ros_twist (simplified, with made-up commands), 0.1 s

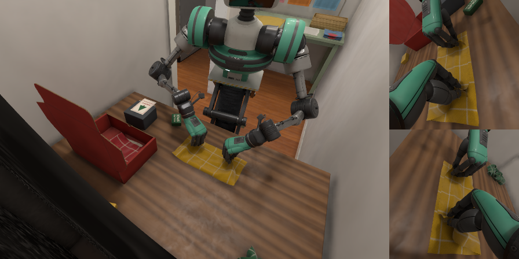R 442 -51 32, 1 2 -100, 47 88 2, 0, tips 15 37 126, 22 51 126, 4 50 127, -13 47 122, -28 49 109. L 468 104 33, 1 -2 -100, -17 98 -2, 0, tips 15 -36 125, 21 -50 126, 4 -48 126, -12 -47 122, -28 -48 109. Base. Camera 1012 124 694, -67 -23 -70, -36 93 4

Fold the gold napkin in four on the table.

right_twist: {linear: {x: 0.000, y: 0.000, z: 0.000}, angular: {x: 0.00, y: 0.00, z: 0.00}}
right_gripper: {position: 0.000}
right_thumb: {thumb_x: 0.000, thumb_y: 0.000, thumb_z: 0.000}
right_index: {index_x: 0.000, index_y: 0.000, index_z: 0.000}
right_middle: {middle_x: 0.000, middle_y: 0.000, middle_z: 0.000}
right_ring: {ring_x: 0.000, ring_y: 0.000, ring_z: 0.000}
right_little: {little_x: 0.000, little_y: 0.000, little_z: 0.000}
left_twist: {linear: {x: 0.000, y: 0.000, z: 0.000}, angular: {x: 0.00, y: 0.00, z: 0.00}}
left_gripper: {position: 0.000}
left_thumb: {thumb_x: 0.000, thumb_y: 0.000, thumb_z: 0.000}
left_index: {index_x: 0.000, index_y: 0.000, index_z: 0.000}
left_middle: {middle_x: 0.000, middle_y: 0.000, middle_z: 0.000}
left_ring: {ring_x: 0.000, ring_y: 0.000, ring_z: 0.000}
left_little: {little_x: 0.000, little_y: 0.000, little_z: 0.000}
cmd_vel: {linear: {x: 0.000, y: 0.000}, angular: {z: 0.00}}
